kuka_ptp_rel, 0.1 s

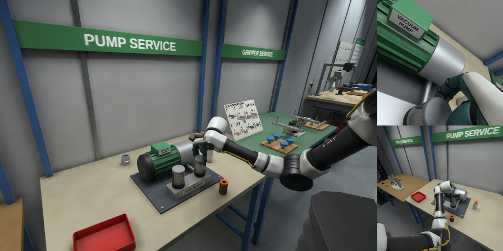R joints 16 24 92 -3 -83 43, 484 -450 138, -5 -3 -100, 70 -71 -1, 49, tips 16 10 124, 24 74 125, 7 73 125, -10 43 56, -22 42 51. Torso joints 452. Base. Camera 313 298 593, 28 -89 -35, -95 -31 4

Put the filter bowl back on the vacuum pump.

PTP_REL {A1 3.20, A2 -1.93, A3 -4.59, A4 -4.48, A5 -4.16, A6 8.17}
GRIP(34.0)
